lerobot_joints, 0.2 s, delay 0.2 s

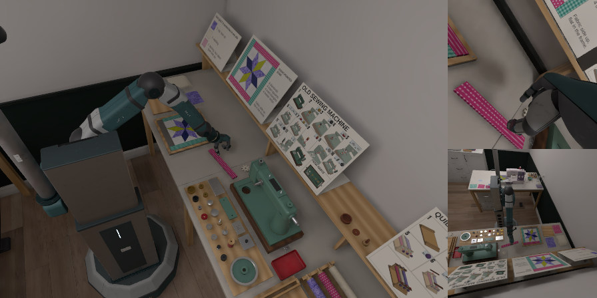R joints 92 48 103 -9 -16, 47 -599 100, -17 -3 -99, 19 -98 0, 27, tips 15 18 124, 15 77 125, 6 43 74. Torso joints 677. Base. Camera -820 -119 1247, 58 -32 -75, -42 -91 7
{"j1.pos": 91.6, "j2.pos": 48.1, "j3.pos": 102.5, "j4.pos": -8.6, "j5.pos": -16.0, "grip.pos": 28, "thumb_x.pos": 15.1, "thumb_y.pos": 17.7, "thumb_z.pos": 124.5, "index_x.pos": 15.0, "index_y.pos": 76.7, "index_z.pos": 125.4, "middle_x.pos": 5.8, "middle_y.pos": 43.2, "middle_z.pos": 73.9, "t1.pos": 676.8, "forward.pos": 0.0, "left.pos": 0.0, "turn_left.pos": 0.0}

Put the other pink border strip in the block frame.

{"j1.pos": 91.7, "j2.pos": 48.1, "j3.pos": 102.6, "j4.pos": -8.6, "j5.pos": -16.1, "grip.pos": 28, "thumb_x.pos": 15.2, "thumb_y.pos": 17.4, "thumb_z.pos": 124.5, "index_x.pos": 15.0, "index_y.pos": 76.7, "index_z.pos": 125.3, "middle_x.pos": 5.7, "middle_y.pos": 43.2, "middle_z.pos": 73.7, "t1.pos": 676.8, "forward.pos": -10.3, "left.pos": 0.0, "turn_left.pos": 0.0}
